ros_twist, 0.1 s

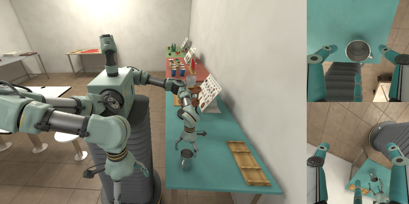R 172 -471 376, 0 0 -100, 0 100 0, 142, tips 0 -82 147, 71 41 147, -71 41 147. L 445 -109 158, 0 0 -100, 55 -84 0, 109, tips 0 63 147, 54 -31 147, -54 -31 147. Base. Camera 310 -753 867, -8 86 -50, 100 7 -4

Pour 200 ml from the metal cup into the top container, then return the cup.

right_twist: {linear: {x: 0.000, y: 0.000, z: 0.000}, angular: {x: 0.00, y: 0.00, z: 0.00}}
right_gripper: {position: 0.142}
right_thumb: {thumb_x: 0.000, thumb_y: 0.000, thumb_z: 0.000}
right_index: {index_x: 0.000, index_y: 0.000, index_z: 0.000}
right_middle: {middle_x: 0.000, middle_y: 0.000, middle_z: 0.000}
left_twist: {linear: {x: 0.000, y: 0.000, z: -0.067}, angular: {x: 0.00, y: 0.00, z: 0.00}}
left_gripper: {position: 0.110}
left_thumb: {thumb_x: 0.000, thumb_y: 0.000, thumb_z: 0.000}
left_index: {index_x: 0.000, index_y: 0.000, index_z: 0.000}
left_middle: {middle_x: 0.000, middle_y: 0.000, middle_z: 0.000}
cmd_vel: {linear: {x: 0.000, y: 0.000}, angular: {z: 0.00}}
